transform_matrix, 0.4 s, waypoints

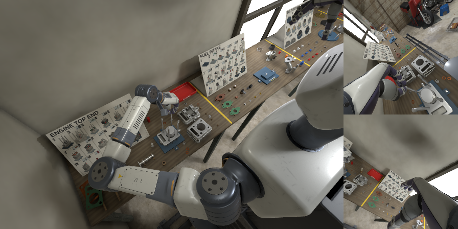R 275 -358 622, 0 0 -100, 100 0 0, 96, tips 15 -12 123, 21 106 124, 4 106 125, -13 107 122, -28 104 102. L 477 75 239, 0 0 -100, 5 100 0, 3, tips 15 -37 125, 24 -53 125, 7 -57 126, -10 -42 57, -22 -42 52. Base. Camera 87 344 950, 44 -31 -84, -58 -82 0
right matrix: 0.000 1.000 0.000 0.275 1.000 0.000 0.000 -0.358 0.000 0.000 -1.000 0.622; gripper: 0.096; thumb: 0.015 -0.012 0.123; index: 0.021 0.106 0.124; middle: 0.004 0.106 0.125; ring: -0.013 0.107 0.122; little: -0.028 0.104 0.102
left matrix: -0.999 0.046 -0.002 0.477 0.046 0.999 0.000 0.075 0.002 -0.001 -1.000 0.239; gripper: 0.003; thumb: 0.015 -0.037 0.125; index: 0.024 -0.053 0.125; middle: 0.007 -0.057 0.126; ring: -0.010 -0.042 0.057; little: -0.022 -0.042 0.052
base: 0.000 0.000 0.000

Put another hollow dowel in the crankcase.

left matrix: -0.999 0.047 0.000 0.477 0.047 0.999 0.000 0.075 0.000 0.000 -1.000 0.233; gripper: 0.000; thumb: 0.014 -0.044 0.122; middle: 0.006 -0.051 0.123
